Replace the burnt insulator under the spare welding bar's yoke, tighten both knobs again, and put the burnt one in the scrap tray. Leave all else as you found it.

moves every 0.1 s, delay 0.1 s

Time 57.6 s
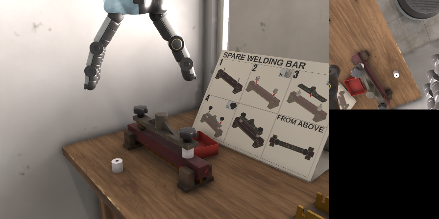C519 R486533390500600500400500491152t500408676i530590678m500590678r470590678e438392313

hold
R504500504500507500500t500503500i500497500m500497500r500497500
R510500511500518500500t500507500i500493500m500493500r500493500
R515501517500527500500t500510500i500490500m500490500r500490500
R516502519500532500500t500510500i500490500m500490500r500490500
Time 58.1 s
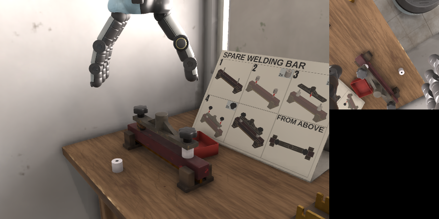C519 R490533394500600500401500514145t500414677i530583679m500583679r470583679e440394316

R517502519500534500500t500509499i500490499m500490499r500490499
R518502519500536500500t500508499i500489499m500489499r500489499
R518504518500537499500t500507500i500489500m500489500r500489500
R517506518500538499500t500506500i500490500m500490500r500490500
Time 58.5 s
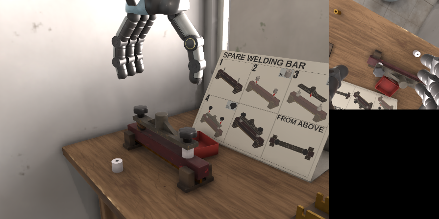C519 R496533401500600500418500557124t500423676i530571678m500571678r470571678e441398323

R516507518500539500500t500507500i500489500m500489500r500489500
R516508518500539500500t500508500i500489500m500489500r500489500
R516510517500540499500t500509499i500488500m500488500r500488500
R516511516500540499500t500509499i500488500m500488500r500488500
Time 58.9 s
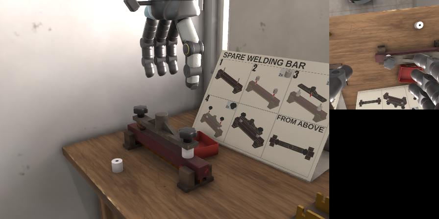C519 R504537410500600499469501595101t500432676i530557678m500557678r470557678e442405336

R515512515501539499500t500509500i500488500m500488500r500488500
R514513514501539499500t500510500i500488500m500488500r500488500
R512515514501538500500t500510500i500488500m500488500r500488500
R511516515500537500500t500511500i500495500m500495500r500495500
